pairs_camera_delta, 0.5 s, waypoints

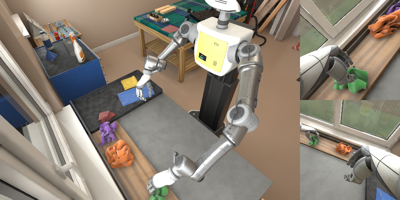R -18 -19 1152, 27 84 47, -80 47 -38, 30, tips 15 28 134, 25 73 135, 6 74 135, -11 74 131. L 39 455 927, -6 72 69, 96 -15 24, 34, tips 15 -26 134, 24 -76 135, 6 -76 135, -11 -77 132. Base. Camera 1061, -7 -69 -72

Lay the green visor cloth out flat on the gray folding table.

R: position x=+0 y=+0 z=+0 thumb thumb_x=+0 thumb_y=+0 thumb_z=+0 index index_x=+0 index_y=+0 index_z=+0 middle middle_x=+0 middle_y=+0 middle_z=+0 ring ring_x=+0 ring_y=+0 ring_z=+0 | L: position x=-2 y=+11 z=+9 grip=-1 thumb thumb_x=+0 thumb_y=+0 thumb_z=+0 middle middle_x=+0 middle_y=+0 middle_z=+0 | base forward=+0 left=+0 turn_left=+0.0
